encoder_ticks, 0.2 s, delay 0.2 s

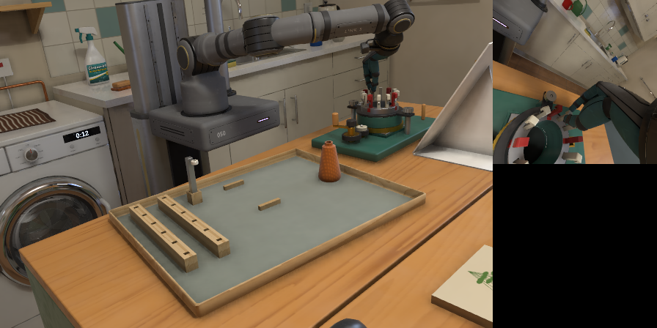R joints 6 78 86 63 -39 91 -91, 416 300 993, -1 3 -100, -85 52 3, 3, tips 13 30 104, 13 52 105, 6 38 54. Torso joints 589. Base. Camera 1102 -728 1264, -72 59 -36, 66 75 -9
2116,2937,3022,2766,1606,3086,1012,3,13,30,104,13,52,105,6,38,54,589,0,0,2048

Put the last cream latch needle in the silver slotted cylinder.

2117,2938,3022,2766,1606,3086,1011,10,13,24,104,13,56,105,6,38,55,589,0,0,2048
